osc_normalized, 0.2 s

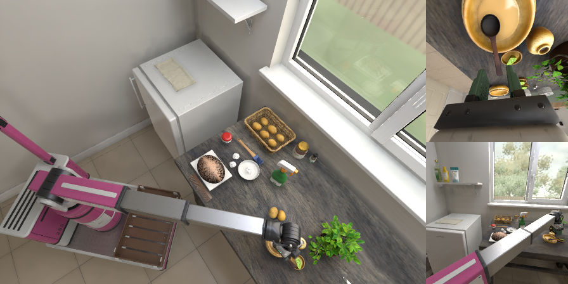R 1073 -96 65, 20 -23 -95, 74 68 0, 35. Camera 771 -252 1200, -9 49 -87, 98 18 0

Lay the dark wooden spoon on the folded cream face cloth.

[0.052, -0.074, -0.042, -0.009, -0.010, -0.010, 0.24]
